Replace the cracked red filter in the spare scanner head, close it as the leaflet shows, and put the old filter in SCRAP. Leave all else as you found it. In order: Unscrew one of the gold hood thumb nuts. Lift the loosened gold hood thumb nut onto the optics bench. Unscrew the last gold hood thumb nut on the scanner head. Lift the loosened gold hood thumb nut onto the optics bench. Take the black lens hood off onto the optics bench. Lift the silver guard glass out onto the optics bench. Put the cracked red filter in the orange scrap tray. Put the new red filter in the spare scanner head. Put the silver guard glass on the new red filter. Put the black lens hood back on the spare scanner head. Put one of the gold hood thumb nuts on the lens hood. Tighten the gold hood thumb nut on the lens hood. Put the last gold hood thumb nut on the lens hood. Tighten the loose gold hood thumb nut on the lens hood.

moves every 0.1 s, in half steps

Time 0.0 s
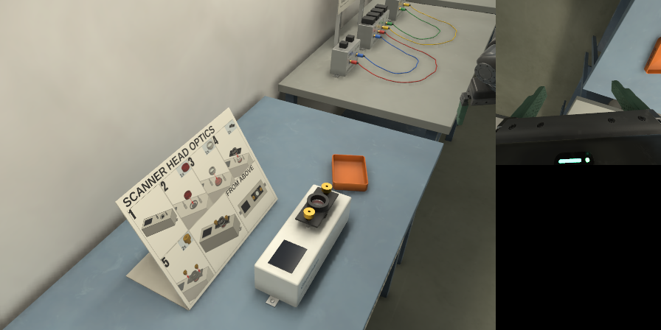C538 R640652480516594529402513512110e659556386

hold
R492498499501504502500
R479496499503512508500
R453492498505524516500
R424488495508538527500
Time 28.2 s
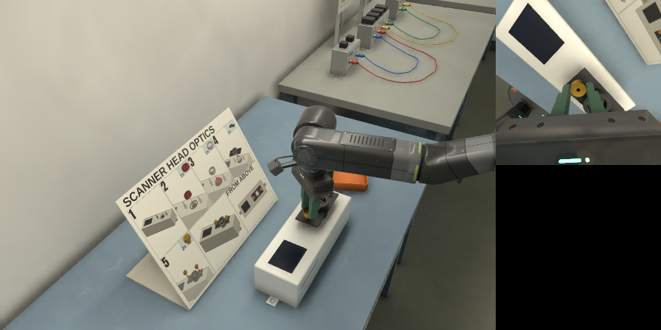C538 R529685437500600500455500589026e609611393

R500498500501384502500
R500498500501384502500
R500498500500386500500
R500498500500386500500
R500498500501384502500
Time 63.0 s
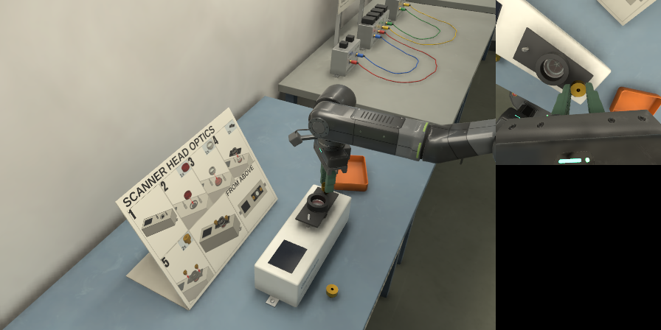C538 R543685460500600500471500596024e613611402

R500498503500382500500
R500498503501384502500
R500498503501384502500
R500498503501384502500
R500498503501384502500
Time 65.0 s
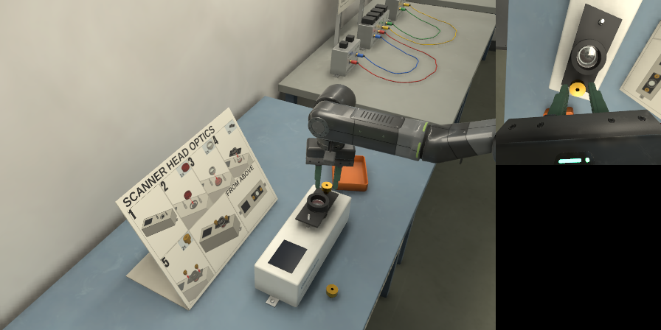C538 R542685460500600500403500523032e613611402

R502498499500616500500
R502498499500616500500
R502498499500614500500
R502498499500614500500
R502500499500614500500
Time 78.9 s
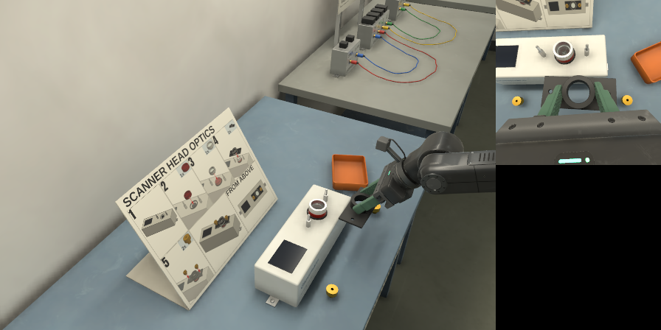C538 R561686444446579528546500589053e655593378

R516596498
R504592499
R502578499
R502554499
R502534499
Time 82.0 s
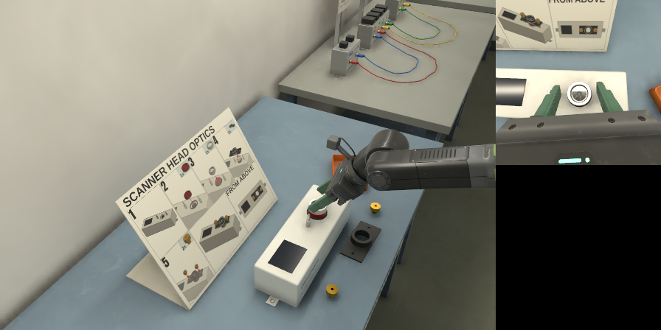C538 R534687449444579526541500591060e634598387

R504524499
R503514498
hold
hold
R502498499501500502460
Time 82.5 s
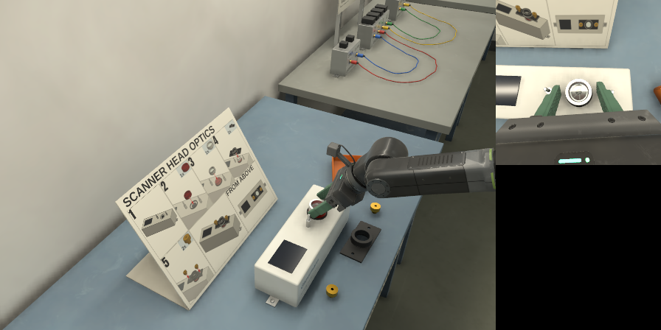C538 R535691449444579526541500591060e633598387

R502498499501500502460
R502498499500500500460
hold
R503498500498500501460
R503498500498500501490
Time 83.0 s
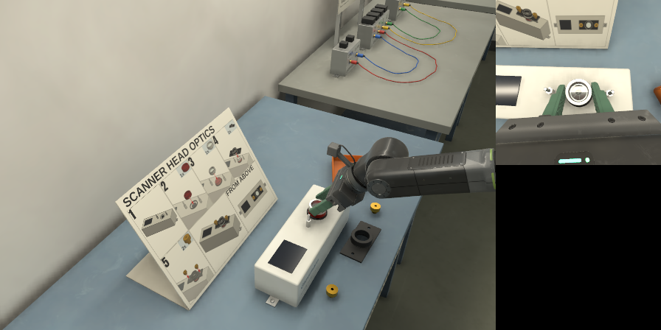C538 R535691449444579526541500591043e633598387

R500500500500500500490
R500500500500500500490
hold
hold
hold
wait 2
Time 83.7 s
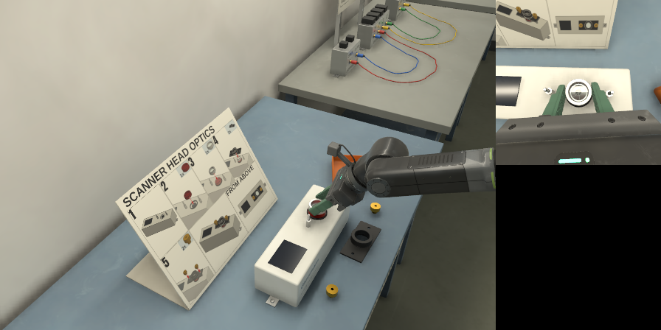C538 R534691449444579525541500591043e633598388

R502486499
R503468498
R504446492500498500500
R510438480500496500500
R521454449500492500500
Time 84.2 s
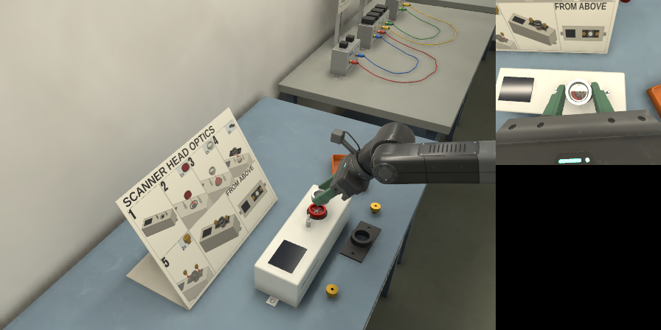C538 R536680446443579524539500592043e638596385

R534482416500486500500
R540500404500484500500
R540510404500482500500
R534536416500484500500
R528562434500488500500
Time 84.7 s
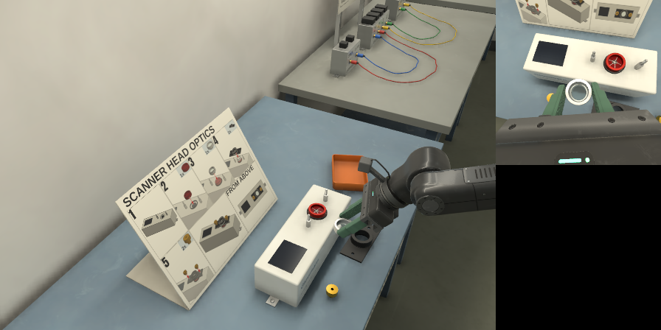C538 R546684422440578516526499597043e653593376

R517584462
R508596484
R502592496
R502578499
R503554500
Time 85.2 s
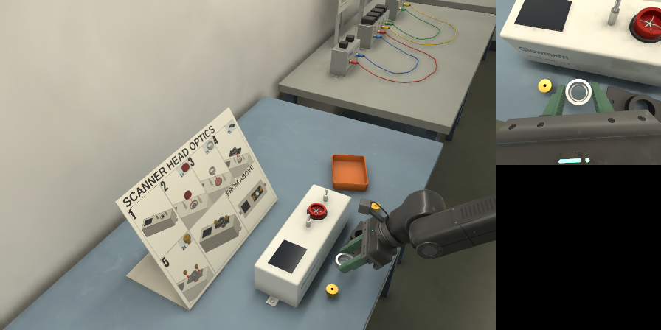C538 R547708418440579515524500597043e641595379

R503534500
R502520499
R500516500
R500512500
R501510502
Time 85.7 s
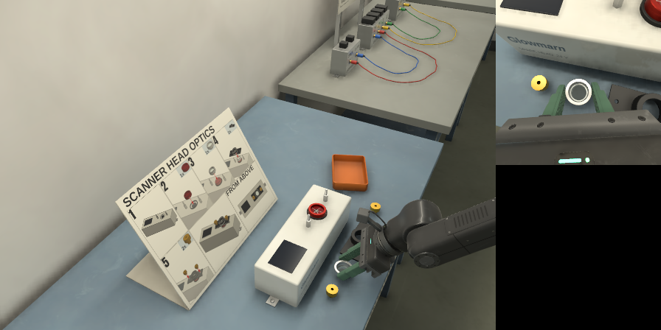C538 R547713418440579515524500597043e635597380

R503506500
R502502499500500500517
hold
hold
hold
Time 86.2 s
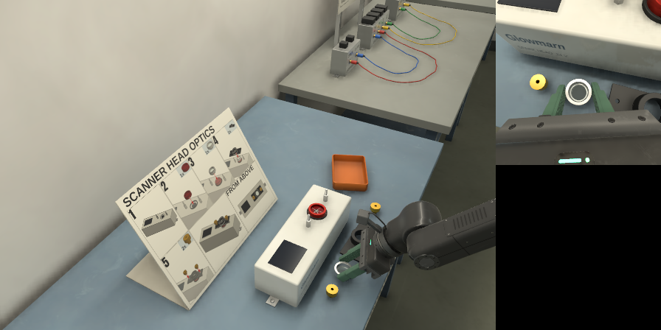C538 R547714418440579515524500597051e634597380

hold
hold
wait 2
R501484502
R501466502
R502440499
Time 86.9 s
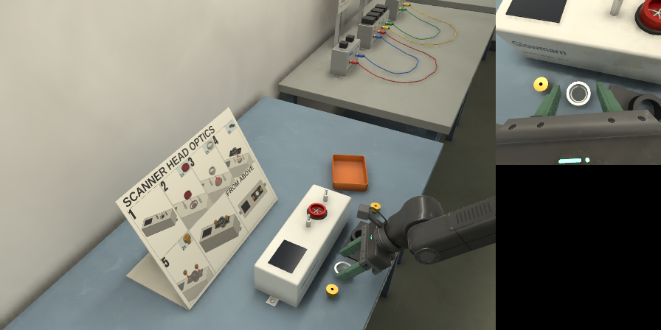C538 R547709418440579515524500597060e637596379

R502418499
R501404502
R500402507
R491408527500504500500
R480422550501508502500
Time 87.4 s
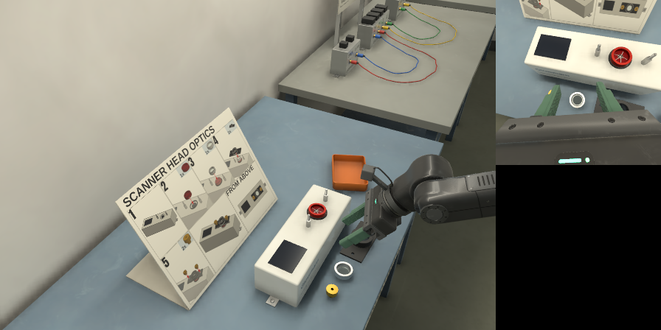C538 R546683422440578517526499597060e653593376

R470450573500512503500
R465476589500516503500
R462494599502518503500
R463504593502516503500
R475530567501512502500
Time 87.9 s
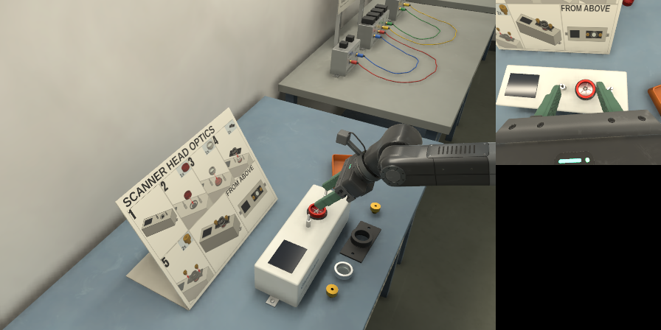C538 R536680446441577525539500592060e641595383

R487554535501506502500
R497554512
R501540502501502502500
R502528499
R502522499
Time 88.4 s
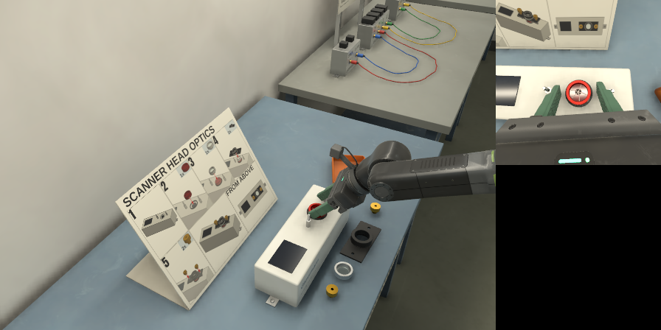C538 R535692449441577527541500591060e633598387

R502510499
R502502499
hold
R502500499500500500460
R503498500500500500460
R503498500500500500460
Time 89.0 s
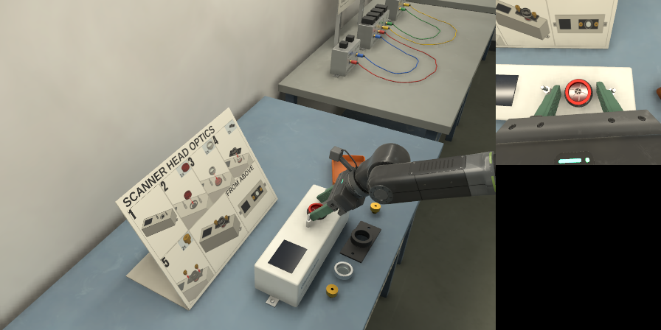C538 R535693449441577527541500591049e632599388

hold
R502500499500500500460
R502500499500500500490
R502498499500500500490
R502498499500500500490
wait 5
R502484499
R503466500
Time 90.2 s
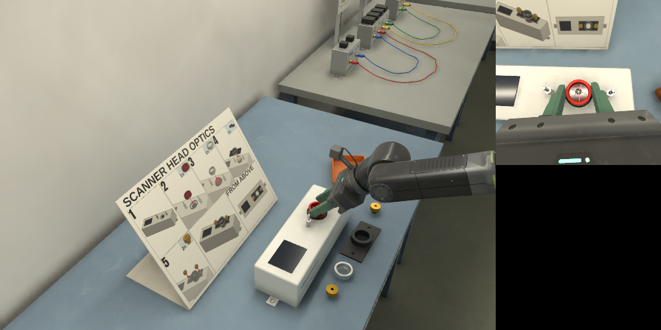C538 R535691449442577527541500591042e633598387

R504442502
R507428510
R525444543500508500500
R542474579500516500500
R550492595498520501500
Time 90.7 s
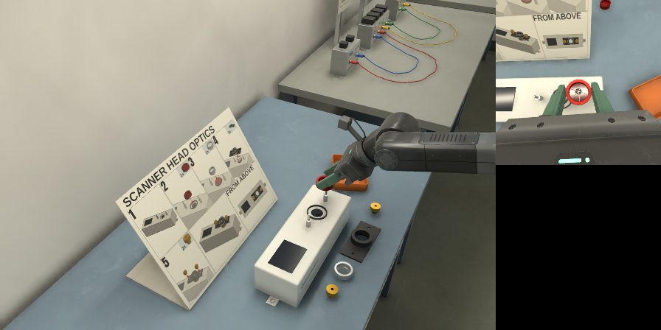C538 R541679461444577531548500588042e639597387

R552498599500520500500
R554498597502520499500
R554498597502522499500
R552498599501522502500
R552500599501520502500
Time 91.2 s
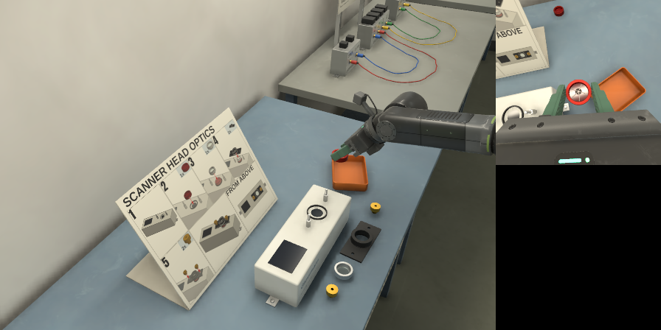C538 R555679489450576541564501576042e638599396

R554504597502520499500
R553510593502520499500
R543534580500518500500
R534562562500514500500
R520582533
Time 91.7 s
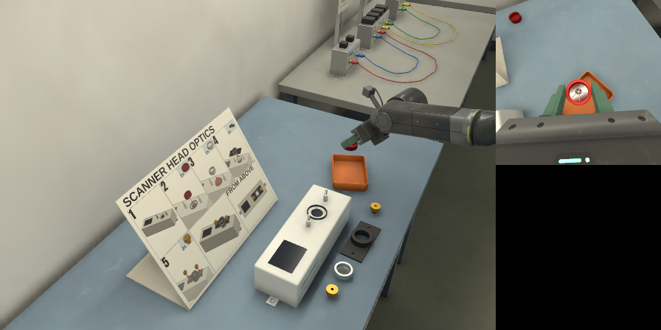C538 R566689511458577548575500566042e634604409

R507586510
R502568499
R500544497
R502520496
R500504497
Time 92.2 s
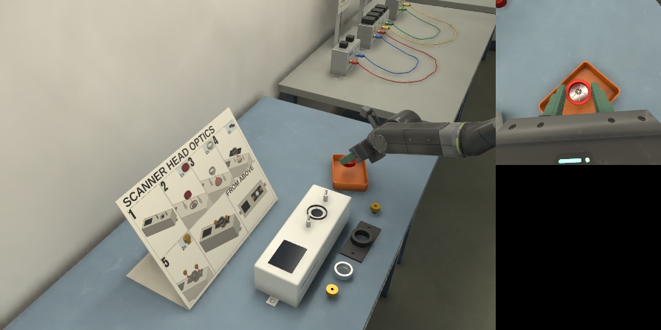C538 R567703512458577548575500566042e630608415

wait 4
R500498497
hold
hold
hold
R500508497
R503520498
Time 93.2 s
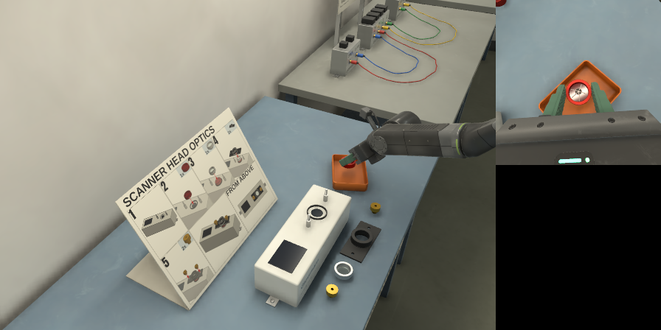C538 R567704511458577548575500566042e629608415

R503530498
R503536498
R500530497
R500518497
R502510499
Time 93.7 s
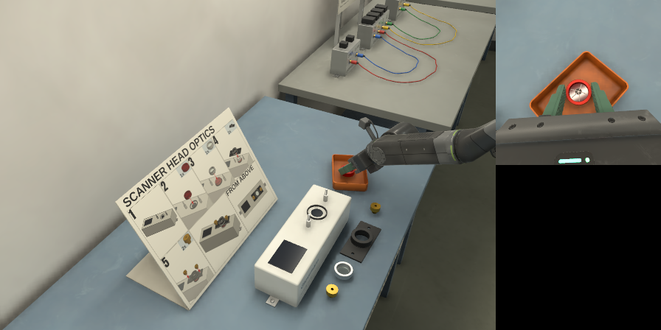C538 R567712511458577548575500566042e627610418

R502508499
R502506499
R500502497500500500514
hold
hold
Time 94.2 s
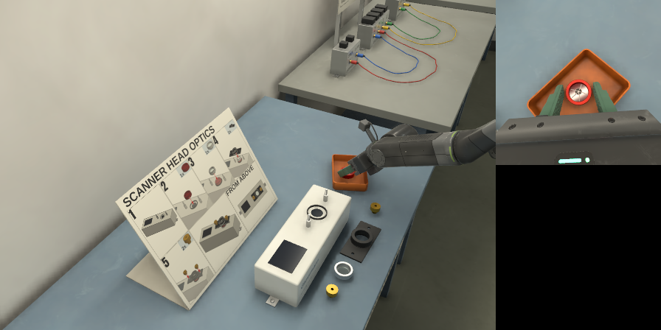C538 R567713511458577548575500566056e626611419

hold
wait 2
R502484499
R502466499
R499442498
R493428500500500500510
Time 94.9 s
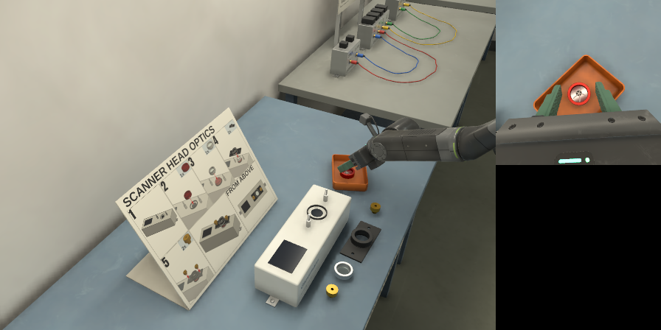C538 R567706511458577548575500566056e628609416

R471432502500492500500
R451450502499484498500
R451470502499484498500
R464484499499490498500
R482494499500494500500
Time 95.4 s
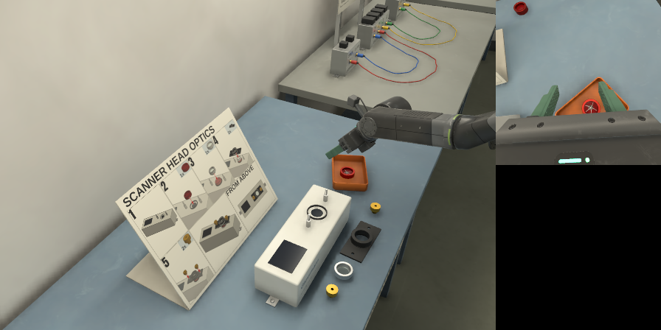C538 R557695512454578543568500573066e627609415

hold
hold
hold
B501500500
B507500500
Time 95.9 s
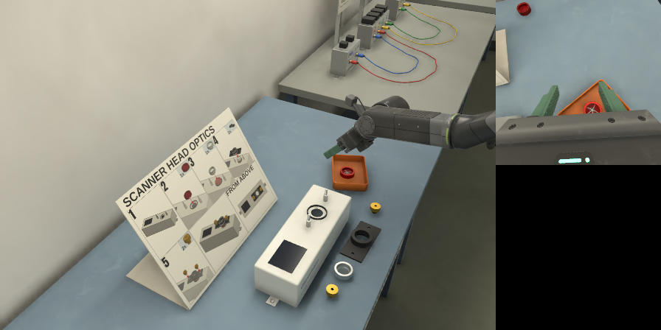C538 R556694512453577543567500574066e627609415

B520501500
B534502500
R496502501 B545503500
B553504500
B558504500
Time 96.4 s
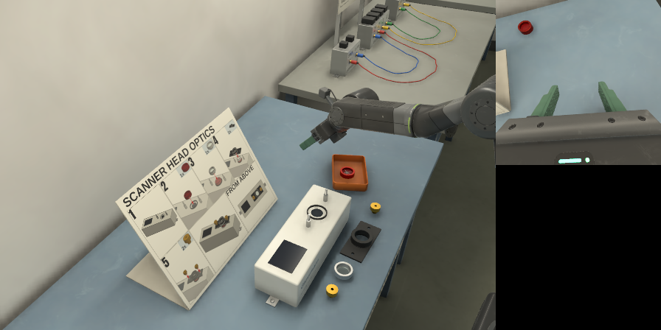C538 R537694525453577543567500574066e611609427

B559504500
B556503500
B550503500
B540503500
B528502500
